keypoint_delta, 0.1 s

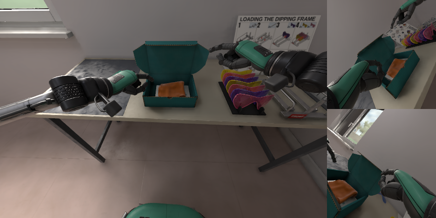R 198 200 379, -34 74 58, -38 -67 64, 0, tips 33 78 95, 29 110 122, 5 40 64, -10 38 59, -22 37 54. L -90 280 338, 28 87 41, -49 49 -72, 0, tips 32 -78 95, 29 -110 121, 5 -40 64, -10 -38 58, -22 -37 55. Base. Head 3 34. Camera 391, -1 74 67, 100 1 0

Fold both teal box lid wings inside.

R520511501501500499501500499t500501500i501500500m500500501r500499500l501500500 L458493511507496507507495506t500500500i500500500m500500500r500500500l500500499 B500500500 E501500
